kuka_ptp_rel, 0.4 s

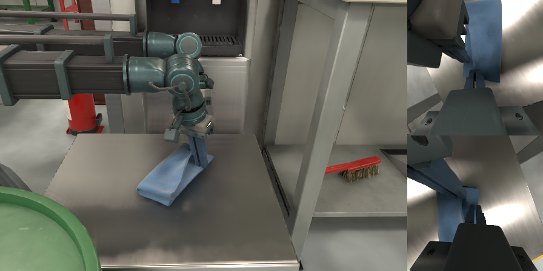R joints 43 79 81 9 -79 -56, 518 -559 461, 25 -2 -97, 19 -98 7, 4. L joints -48 206 211 23 -84 -115, 545 -516 474, -23 -34 -91, -34 91 -25, 3. Torso joints 203. Camera 56 -971 909, 64 57 -52, 68 -74 3

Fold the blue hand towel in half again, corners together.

R: PTP_REL {A1 -0.10, A2 0.2, A3 0.3, A4 -0.02, A5 -0.01, A6 0.09}
R: GRIP(7.0)
L: GRIP(4.8)
SET_torso({t1 -8.6})
